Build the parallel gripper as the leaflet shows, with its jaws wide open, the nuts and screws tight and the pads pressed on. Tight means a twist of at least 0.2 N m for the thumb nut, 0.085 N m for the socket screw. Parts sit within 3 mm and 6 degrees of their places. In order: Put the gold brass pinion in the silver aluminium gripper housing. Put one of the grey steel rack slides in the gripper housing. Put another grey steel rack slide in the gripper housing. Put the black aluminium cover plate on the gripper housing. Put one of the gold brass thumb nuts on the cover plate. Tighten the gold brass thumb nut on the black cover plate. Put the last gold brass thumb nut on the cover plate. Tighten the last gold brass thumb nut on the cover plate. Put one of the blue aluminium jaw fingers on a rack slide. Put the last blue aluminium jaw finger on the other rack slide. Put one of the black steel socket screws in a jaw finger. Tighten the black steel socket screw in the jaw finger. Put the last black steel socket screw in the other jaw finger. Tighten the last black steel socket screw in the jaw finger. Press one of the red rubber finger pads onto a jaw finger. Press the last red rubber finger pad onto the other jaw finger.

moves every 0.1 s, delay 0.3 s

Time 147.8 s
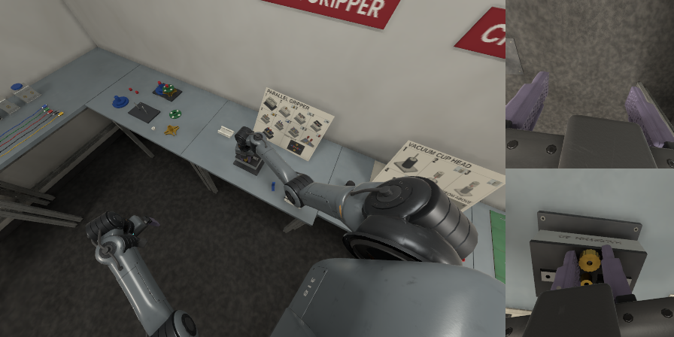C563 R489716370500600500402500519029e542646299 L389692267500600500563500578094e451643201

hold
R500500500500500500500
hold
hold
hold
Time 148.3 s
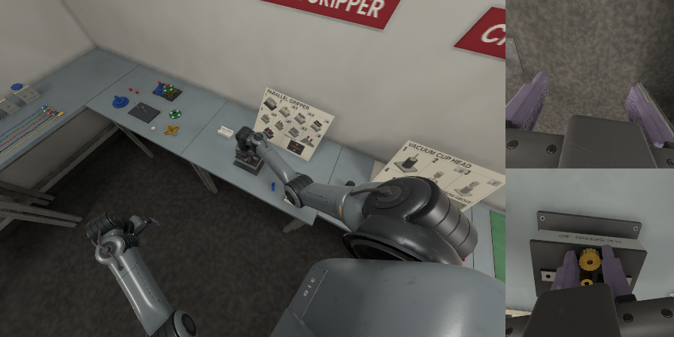C563 R489716370500600500402500520024e542646299 L389692267500600500563500578094e451643201

R500500501500507500500
R500500501500520500500
R500500501500535500500
R500500501500546500500
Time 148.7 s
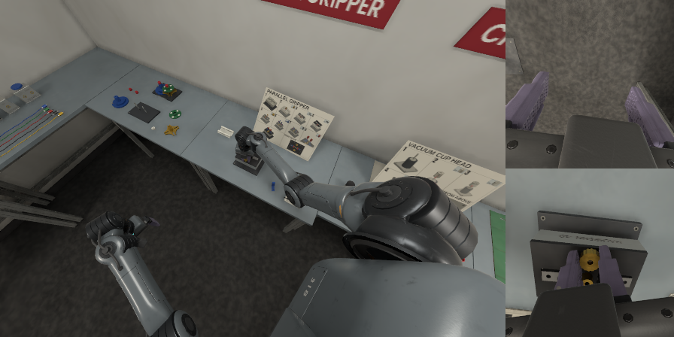C563 R489716370500600500403500524023e542646299 L389692267500600500563500578094e451643201

R500500501500544500500
R500500501500531500500
R500500501500522500500
R500500501500519500500
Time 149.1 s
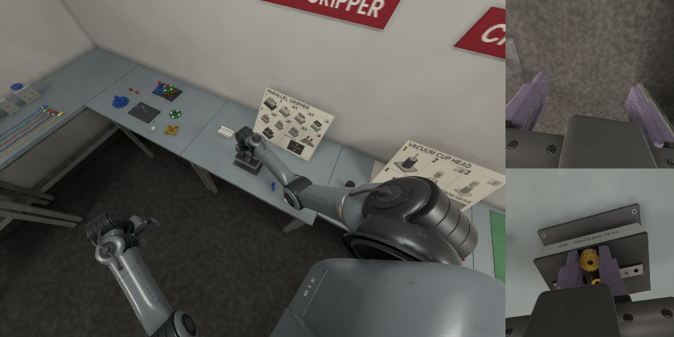C563 R489716370500600500433500574023e540647296 L389692267500600500563500578094e451643201

R500500501500518500500
R500500501500518500500
R500500501500526500500
R500500501500540500500
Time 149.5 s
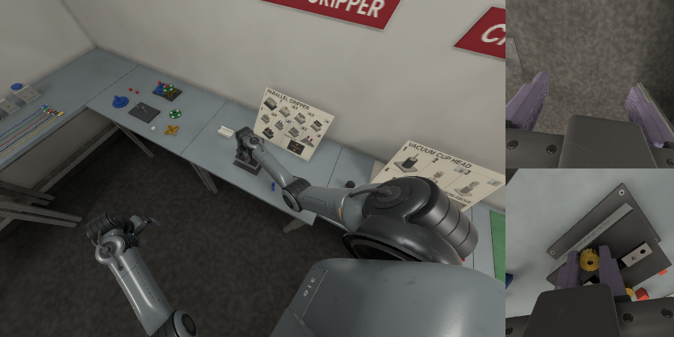C563 R490716370500600500459500591023e539647295 L389692267500600500563500578094e451643201

R500500501500550500500
R500500501500553500500
R500500501500554500500
R500500501500554500500
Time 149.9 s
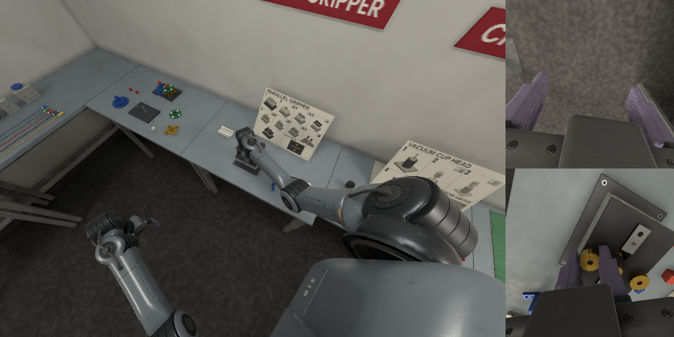C563 R489716370500600500504500600023e537647294 L389692267500600500563500578094e451643201

R500500501500549500500
R500500501500540500500e485494502
R500500501500534500500
R500500501500531500500
